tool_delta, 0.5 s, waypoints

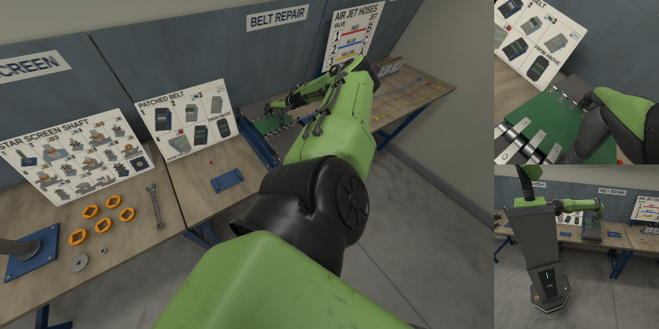R 138 584 668, -7 100 -3, -62 -2 78, 96, tips 22 -18 121, 21 100 123, 4 122 115, -13 96 121. Base. Head -56 56. Camera 708, 0 83 56, 100 0 0

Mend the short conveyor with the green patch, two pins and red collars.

R502498499502503503500t499506502i500492501m500499500r500495500 B500500499
